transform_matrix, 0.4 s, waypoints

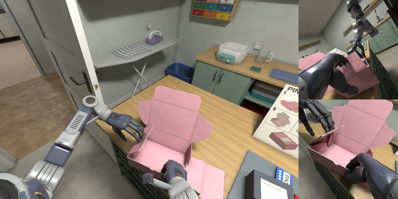R 345 23 903, 7 31 -95, 99 -11 3, 0, tips 15 40 124, 21 53 124, 4 52 125, -13 51 121, -28 49 109. L 444 183 958, -10 -55 -83, 16 81 -56, 82, tips 15 2 124, 21 -96 125, 5 -95 125, -13 -96 122, -28 -97 106. Base. Head 14 40. Camera 113 22 1489, 74 18 -65, 24 -97 0
right matrix: 0.098 0.993 0.068 0.345 0.944 -0.115 0.311 0.023 0.316 0.034 -0.948 0.903; gripper: 0.000; thumb: 0.015 0.040 0.124; index: 0.021 0.053 0.124; middle: 0.004 0.052 0.125; ring: -0.013 0.051 0.121; little: -0.028 0.049 0.109
left matrix: -0.982 0.155 -0.104 0.444 0.187 0.811 -0.555 0.183 -0.002 -0.564 -0.826 0.958; gripper: 0.082; thumb: 0.015 0.002 0.124; index: 0.021 -0.096 0.125; middle: 0.005 -0.095 0.125; ring: -0.013 -0.096 0.122; little: -0.028 -0.097 0.106
base: 0.000 0.000 0.000
head: 0.244 0.702

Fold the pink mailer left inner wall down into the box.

right matrix: 0.105 0.992 0.062 0.345 0.944 -0.120 0.308 0.023 0.313 0.026 -0.949 0.897; thumb: 0.018 0.074 0.106; index: 0.020 0.036 0.116; middle: 0.005 0.043 0.121; ring: -0.012 0.047 0.120; little: -0.027 0.048 0.108
left matrix: -0.982 0.159 -0.096 0.444 0.186 0.828 -0.530 0.179 -0.005 -0.538 -0.843 0.954; gripper: 0.084; index: 0.021 -0.097 0.125; middle: 0.004 -0.097 0.125; ring: -0.013 -0.097 0.122
